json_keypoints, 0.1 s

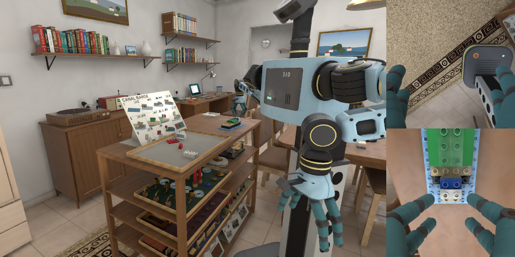R -128 -733 79, 0 0 -100, 54 -84 0, 40, tips 18 -28 131, 19 29 131, -19 28 131, -19 -28 131. L 282 343 69, 0 0 -100, 0 -100 0, 112, tips 19 66 131, 19 -66 131, -19 -66 131, -19 66 131. Base. Camera 655 675 421, -28 -92 -27, -96 29 -2
{"right": {"points": [-127.8, -733.7, 199.2, -143.9, -707.9, 79.2, -111.3, -758.7, 79.1], "thumb": [18.4, -28.0, 131.3], "index": [18.6, 28.5, 131.2], "middle": [-18.6, 28.0, 131.0], "ring": [-18.6, -28.4, 130.9]}, "left": {"points": [282.2, 343.1, 189.0, 282.3, 277.5, 68.9, 282.2, 409.2, 69.2], "thumb": [18.5, 66.1, 131.0], "index": [18.6, -66.1, 131.0], "middle": [-18.6, -66.1, 131.0], "ring": [-18.6, 66.1, 131.0]}, "base": [0.0, 0.0, 0.000]}

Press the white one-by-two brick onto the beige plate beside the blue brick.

{"right": {"points": [-127.9, -733.7, 199.1, -141.8, -711.4, 79.2, -113.6, -755.3, 79.1], "thumb": [18.4, -23.1, 131.3], "index": [18.6, 23.5, 131.2], "middle": [-18.6, 23.0, 131.0], "ring": [-18.6, -23.5, 130.9]}, "left": {"points": [282.4, 343.0, 189.0, 282.4, 277.4, 68.9, 282.3, 409.1, 69.2]}}
